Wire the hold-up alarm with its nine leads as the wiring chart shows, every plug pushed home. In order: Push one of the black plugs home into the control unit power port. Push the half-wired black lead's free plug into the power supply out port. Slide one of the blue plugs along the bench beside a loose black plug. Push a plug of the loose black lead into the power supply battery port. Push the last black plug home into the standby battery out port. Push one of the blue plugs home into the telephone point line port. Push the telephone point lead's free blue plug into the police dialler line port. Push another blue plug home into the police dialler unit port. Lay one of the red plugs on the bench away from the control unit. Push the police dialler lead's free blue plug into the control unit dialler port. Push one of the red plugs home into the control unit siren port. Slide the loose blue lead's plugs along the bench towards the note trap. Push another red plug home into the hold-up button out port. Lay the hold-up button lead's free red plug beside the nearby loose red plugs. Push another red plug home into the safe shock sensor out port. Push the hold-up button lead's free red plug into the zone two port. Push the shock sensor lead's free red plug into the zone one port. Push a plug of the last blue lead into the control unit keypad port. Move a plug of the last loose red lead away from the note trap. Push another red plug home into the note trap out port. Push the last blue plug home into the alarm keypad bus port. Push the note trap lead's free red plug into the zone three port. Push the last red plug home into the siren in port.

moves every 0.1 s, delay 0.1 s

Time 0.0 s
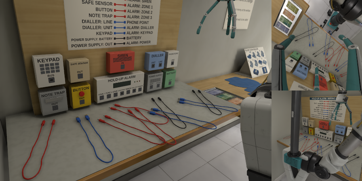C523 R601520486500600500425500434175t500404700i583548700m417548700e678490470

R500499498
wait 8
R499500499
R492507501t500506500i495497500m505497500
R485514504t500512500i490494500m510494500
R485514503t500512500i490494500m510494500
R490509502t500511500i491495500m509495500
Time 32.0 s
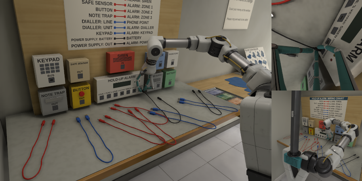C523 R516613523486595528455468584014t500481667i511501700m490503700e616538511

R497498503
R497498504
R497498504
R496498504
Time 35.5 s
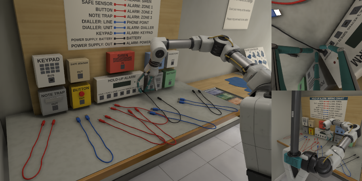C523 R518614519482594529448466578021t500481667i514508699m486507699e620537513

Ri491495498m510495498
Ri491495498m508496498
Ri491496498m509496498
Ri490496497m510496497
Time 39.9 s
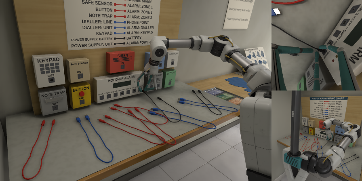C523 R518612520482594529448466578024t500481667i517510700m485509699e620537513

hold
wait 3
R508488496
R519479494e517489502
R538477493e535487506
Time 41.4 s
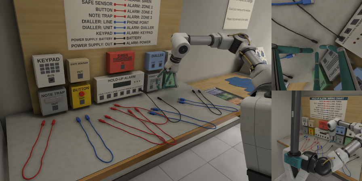C523 R547606517481594529448465578024t500481667i516509700m485509699e647534517

hold
hold
R498512497
R496526495
R495537494
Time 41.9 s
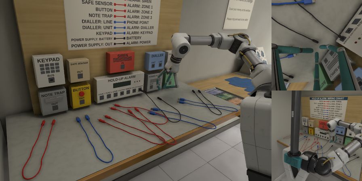C523 R547608517482594529448466579024t500481667i516509700m485509699e646535517

R495539495e491515505
R496533496e494512505
R498524497
R499514498
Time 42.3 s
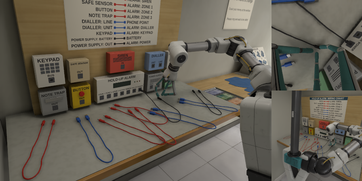C523 R545620516482594529448466578024t500481667i516509700m485509699e643539518

hold
hold
hold
hold
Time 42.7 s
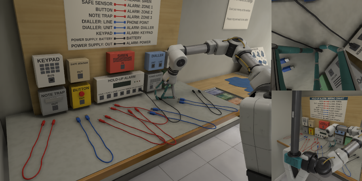C523 R545623516482594529448466578024t500481667i516509700m485509699e642539519

Ri494497500m505497501
hold
Ri494497500m506497500
Ri494496500m507496499
Ri494496500m507495499
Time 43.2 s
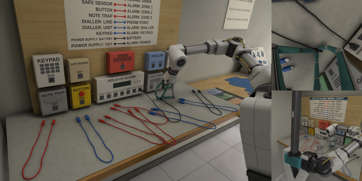C523 R545623516482594529448466578018t500481667i511507700m488507700e643539519

Ri494495500m507495499
Ri492494498m509495498
R500501499i491494496m511495496
Ri490494496m512496496
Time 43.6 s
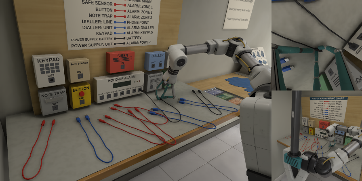C523 R545622516482594529448465578015t500481667i510505701m489505701e643539519

Ri490496496m513497496
Rm513499496
Rm514500496
Rm515501495
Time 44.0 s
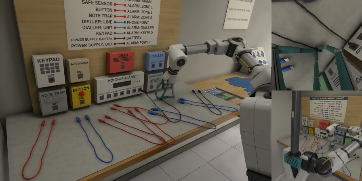C523 R545622516482594529449465578015t500481667i510504700m490504701e643539519

Ri491497497
R500495498
R500484499
R498474505
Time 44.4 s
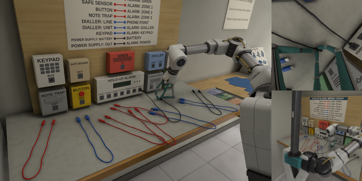C523 R545622516482594529448466579015t500481667i512503701m492507700e643539518

R494467515
R491472525
R487482532i490499497m512498496
R486492531
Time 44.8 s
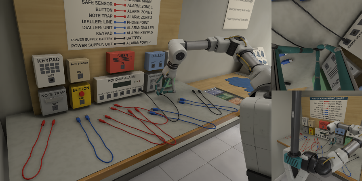C523 R543613521482594529448466579015t500481667i512502700m493508700e643537518

R487498526500499500500i491499498e494505502
R490500518i491500498
hold
hold
